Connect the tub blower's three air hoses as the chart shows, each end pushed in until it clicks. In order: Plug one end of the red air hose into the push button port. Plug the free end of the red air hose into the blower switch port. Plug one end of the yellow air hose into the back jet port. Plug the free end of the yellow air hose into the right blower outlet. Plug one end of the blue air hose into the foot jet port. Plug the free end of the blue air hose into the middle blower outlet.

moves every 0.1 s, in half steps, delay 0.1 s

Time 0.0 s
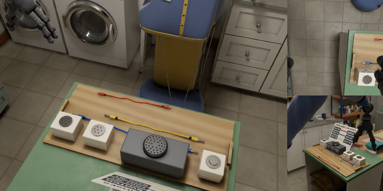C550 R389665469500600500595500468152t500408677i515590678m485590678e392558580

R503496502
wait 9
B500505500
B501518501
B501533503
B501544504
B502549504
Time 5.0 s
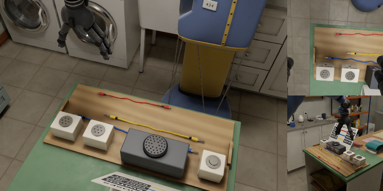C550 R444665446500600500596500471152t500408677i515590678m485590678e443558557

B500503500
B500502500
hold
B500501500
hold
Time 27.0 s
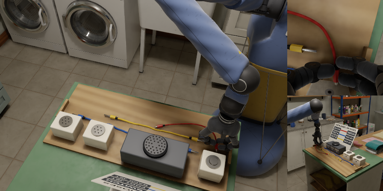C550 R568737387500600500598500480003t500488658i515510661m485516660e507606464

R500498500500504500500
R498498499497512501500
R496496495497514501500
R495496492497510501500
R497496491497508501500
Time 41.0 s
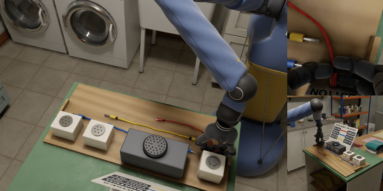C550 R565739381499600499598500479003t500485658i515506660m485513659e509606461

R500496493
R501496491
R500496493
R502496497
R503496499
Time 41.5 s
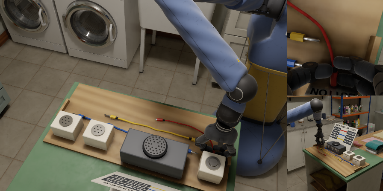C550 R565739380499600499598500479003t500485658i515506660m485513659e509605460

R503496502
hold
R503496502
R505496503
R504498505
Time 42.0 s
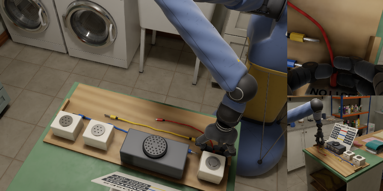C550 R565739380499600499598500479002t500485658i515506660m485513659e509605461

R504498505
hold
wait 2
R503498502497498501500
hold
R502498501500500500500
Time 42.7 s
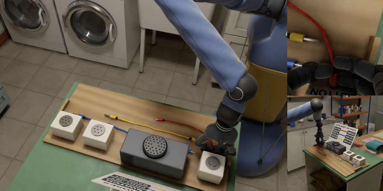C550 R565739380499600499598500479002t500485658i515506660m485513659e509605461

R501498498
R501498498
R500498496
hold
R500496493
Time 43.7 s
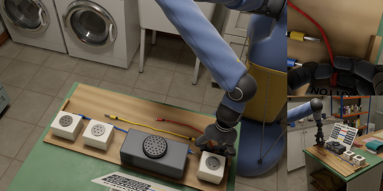C550 R565739379500600499598500479003t500485658i515506660m485513659e509605460

hold
hold
hold
R502496497
R503496499
hold
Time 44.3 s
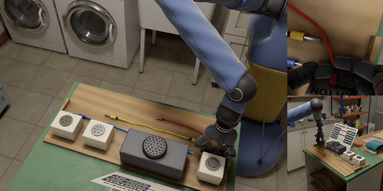C550 R565739379500600499598500479003t500485658i515506660m485513659e510605460

hold
R503496499
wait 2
Rt500514492i500489492m500489494
Rt500505497i500500497m500497498
Rt500494500i500511499m500507500
R503492502t500490502i500515500m500510501
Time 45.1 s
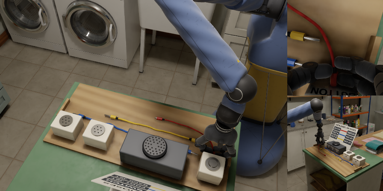C550 R565739379500600499598500479007t500483657i515511660m485515659e510605460

R506474506t500489502i500515500m500510501
R504454512t500494501
R485446538500510500500i500504500m500502500e481486552
R462450563500522500500t500501500e464496582
R445468571500538500500t500501500i500499500e458510592
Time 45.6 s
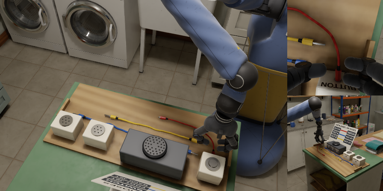C550 R562730385499600498596500473028t500474659i515525660m485524660e508601467

R437486569500552500500e467504588
R438496560501558498500e479494577
R441498550503558499500e478504567
R444498547502558501500e472522565
R443500549502558501500e478514567
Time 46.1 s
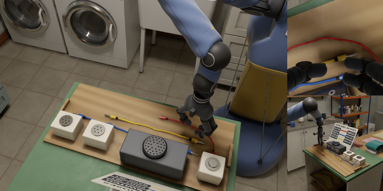C550 R545727401500600498571499430027t500475659i515524660m485524660e499601491

R443496549500556500500e489498565
R444494547500556500500
R444496547502558501500
R443502544502558501500
R445512541500554500500e491516554
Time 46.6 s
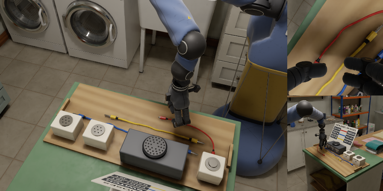C550 R528727414500600498523498403027t500475659i515524660m485524660e494605510

R452524538500550500500e493514543
R468532527502534501500
R486536515501516503500
R498522506501506503500
R503504502
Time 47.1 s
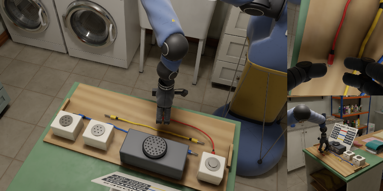C550 R518736422500600499490499401027t500475659i515524660m485524660e491610520

hold
hold
R509504501t500501499i500499499m500499499
R515516503t500504498i500496499m500496499
R518526505t500501499i500499499m500499499
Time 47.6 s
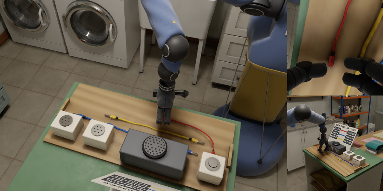C550 R519737422499600499490499401026t500475658i515523660m485524660e491610519

R517530506t500504498i500496499m500496499
R513528506t500499501i500500501m500500501
R508524503
R504516500
R502510501i500501500
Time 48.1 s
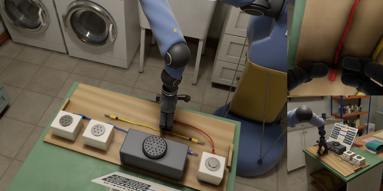C550 R522745423499600499490499401022t500477658i515521660m485522660e491613516

hold
hold
R499500502t500505500i500495500m500495500
R498500503
Rm500495500
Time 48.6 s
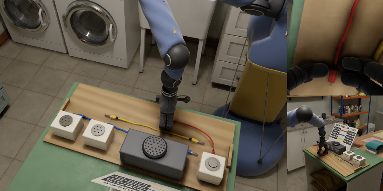C550 R522746423499600499490499401019t500479658i515520660m485520660e491613516

Rt500503500i500495500m500495500
Rm500495500
Rt500503500i500496500m500495500
Rt500503500i500496500m500495500
Rt500499500i500496500m500495500
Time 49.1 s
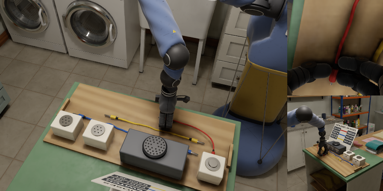C550 R522746423499600499490499401009t500483658i515514660m485513660e490613516

Ri500495500m500501500
Rt500499500i500495500m500501500
Ri500495500
Ri500495500
Ri500495500
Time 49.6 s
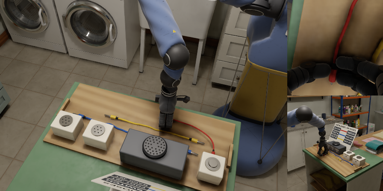C550 R522746423499600499490499401008t500481658i515510660m485513660e490613516

Rt500504499i500498499m500497499
Rt500510496i500493496m500492496
Rt500516491i500488492m500487493
Rt500516490i500486492m500486492
Rt500515491
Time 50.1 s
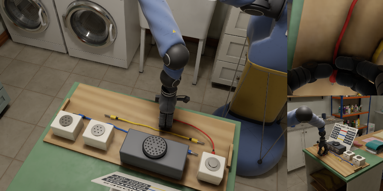C550 R522746423499600499490499401003t500485657i515509660m485512660e490613516

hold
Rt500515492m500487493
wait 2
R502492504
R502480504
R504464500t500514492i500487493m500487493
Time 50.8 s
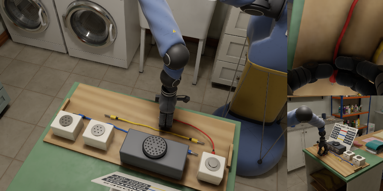C550 R522745423499600499490499401003t500485657i515509660m485512660e491613517

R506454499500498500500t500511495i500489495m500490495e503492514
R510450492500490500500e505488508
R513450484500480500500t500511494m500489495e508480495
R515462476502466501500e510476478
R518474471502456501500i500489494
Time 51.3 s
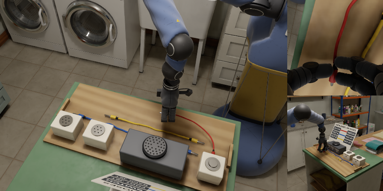C550 R523734421499600498498498400002t500485658i515508661m485511660e492609518

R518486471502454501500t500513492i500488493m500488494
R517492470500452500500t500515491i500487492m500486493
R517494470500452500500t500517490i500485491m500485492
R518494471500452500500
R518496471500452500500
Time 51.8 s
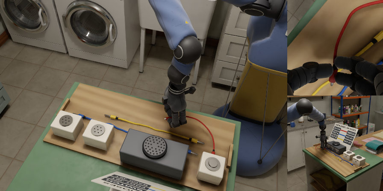C550 R527731413499600499541500409002t500485658i515508661m485511660e496601508

R520498470499452502500
R518500471499452502500e506498468
R518502471498452499500
R517506470498452499500
R515508469499454502500
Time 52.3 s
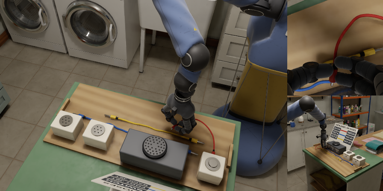C550 R532732404500600499578500438002t500485659i515508661m485511661e500598498

R517512470499456502500
R518512476500460500500
R514512483500468500500
R509510489500478500500
R505504496t500516490i500486491m500486492
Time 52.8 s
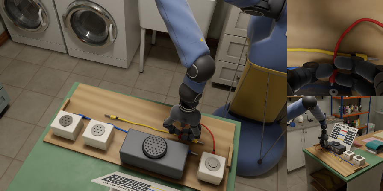C550 R536736397499600499596500473002t500485659i515508661m485511661e504595487

R503498499497498501500t500512493i500489493m500489494
hold
hold
hold
R502496497506500499500
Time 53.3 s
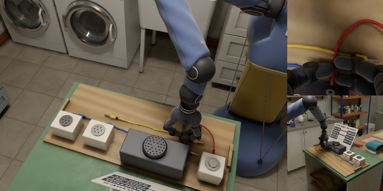C550 R536737396499600498598500478002t500485659i515508661m485511661e504595486

R500494493511500498500
R500494488509500497500
R501494491507500497500
R500494493506500499500
R498496492506502499500
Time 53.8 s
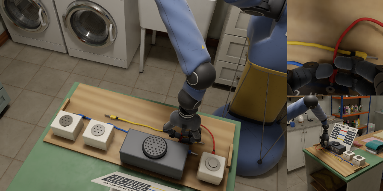C550 R535736394502600505598499478002t500485659i515508661m485511661e506594481

R499498490
R501500491
R498502492
R499502494
R500500496
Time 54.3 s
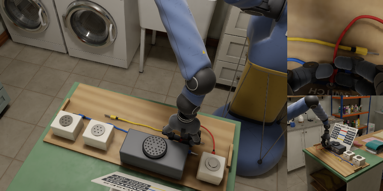C550 R535736391503600507597499477002t500485659i515508661m485511661e508594477

R502498494
R502498494t500513492i500488493m500488494
R500496493t500515491i500487492m500487493
Rt500517489i500485491m500486492
R500496493i500485490m500485491
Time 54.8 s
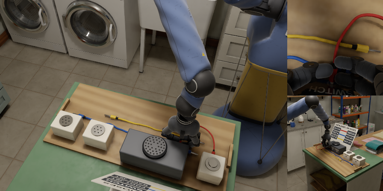C550 R534737390503600508597499477002t500485659i515508661m485511660e508595475

Rt500518488
R500494493
R499494490
R499494490
R499494490500498500500
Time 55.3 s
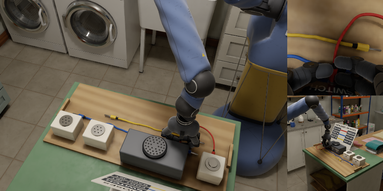C550 R534737389503600508597499477002t500485659i515508661m485511660e508595475

R499494490
R501494491500500500500
R499494490
R500494496
R502498501
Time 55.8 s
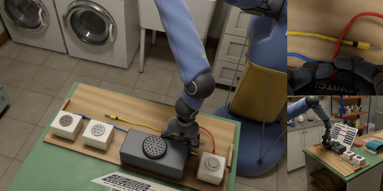C550 R533737388503600508597499477002t500485659i515508661m485511660e509595474

hold
hold
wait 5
R502496501
hold
hold
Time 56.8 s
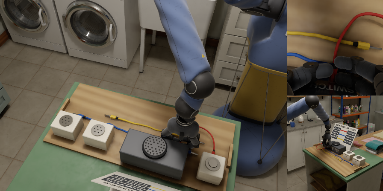C550 R533737389503600508597499477002t500485659i515508661m485511660e509594474

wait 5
Rt500516490i500486492m500486493
R503496502t500500505i500504506m500503507
R505496503t500465518i500544519m500542519
Rt500438517i500562518m500557519
Rt500439509i500557509m500559508
Rt500463500i500538498m500542500
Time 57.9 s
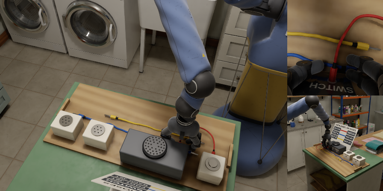C550 R534736389503600508597499477088t500441679i515555682m485550680e508594475

Rm500523496
Rt500496499m500508498
hold
Rt500499499m500499500
hold
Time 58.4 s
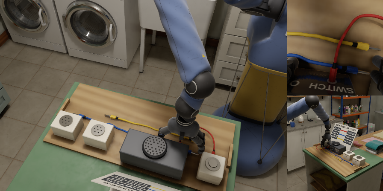C550 R534737389503600508597499477141t500418677i515581678m485582678e508594474

R502498501
hold
Rt500500501
R503492502
R506474506
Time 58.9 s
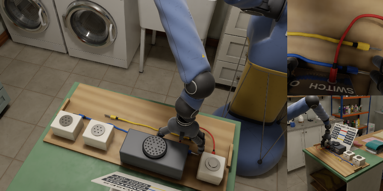C550 R534737389503600508597499477142t500417677i515581678m485581678e508594474

R503454514500502500500
R490440530500506500500
R474438548499514502500
R457460567500528504500
R442484575500542504500
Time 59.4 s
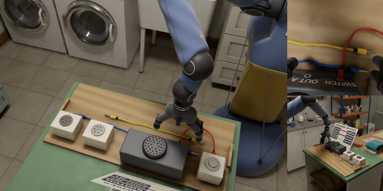C550 R528724399502600506594500465142t500417677i515581678m485581678e506589491

R434498565501548503500e462536580
R434502550501552503500
R436498544501552506500
R436492544501554506500
R440494542502552504500
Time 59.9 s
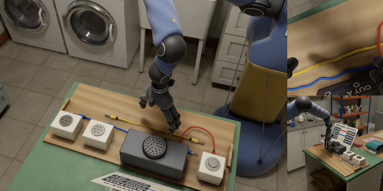C550 R511724413502600505570502429142t500417677i515581678m485581678e499596508

R440496542502552504500
R437498543501552506500e495508537
R437498545501552506500e499502535
R437496550504552505500e501500536
R439496551504552505500e504494531
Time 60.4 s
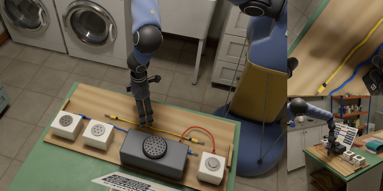C550 R493724425502600505525504403142t500417677i515581678m485581678e496600523

R437496550502552504500e501502532
R436498547502550504500e502498523
R440512545505548503500e501498513
R447520537505542503500e494512506
R468532524503526502500e489524502
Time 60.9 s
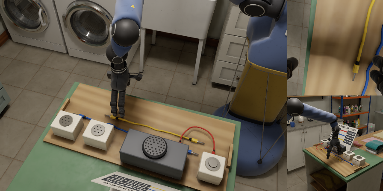C550 R475726438503600507477507403142t500417677i515581678m485581678e496599532

R488534511501512503500
R500520504
hold
hold
hold
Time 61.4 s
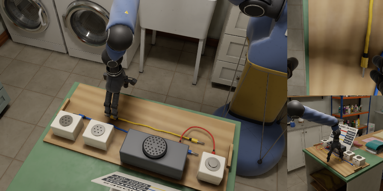C550 R472732440502600507468508405142t500417677i515581678m485581678e495603532

R502498501
R502506497
R503516495
R502520494
R502520494
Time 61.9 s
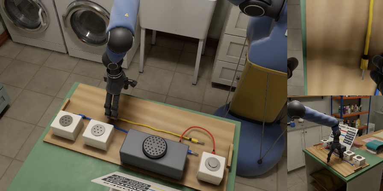C550 R472735439502600507469508405142t500417677i515581678m485581678e494604531

R502516497
R503512499
R503504499
R503498502
R508496510
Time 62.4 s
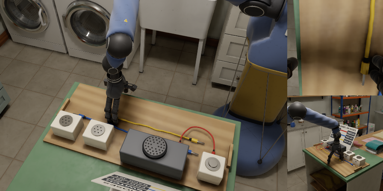C550 R471739438502600507469508405142t500417677i515581678m485581678e493606529

R510498518
R509498523
R510498525
R509498523
R509498520
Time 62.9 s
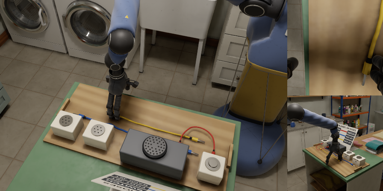C550 R473739444502600507469507405142t500417677i515581678m485581678e493607535

R509496513
R506496506
R503486499
R502476497
R503472499
